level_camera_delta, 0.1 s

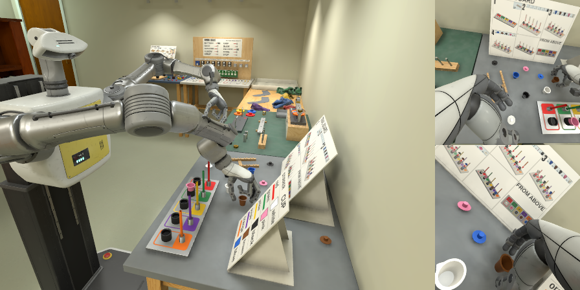R 102 548 767, 6 99 -9, 98 -8 -17, 48, tips 13 18 134, 26 83 135, 7 83 135, -11 44 71. L -19 358 1098, -40 72 -57, -87 -50 -2, 47, tips 13 -19 134, 26 -82 136, 7 -82 136, -11 -43 71. Base. Camera 579, 1 40 92, 100 -1 0

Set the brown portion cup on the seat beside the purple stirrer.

R500503500500500500501t500500500m500501500r500500500 L500500500t500501500i500500500r500500500 B500500500
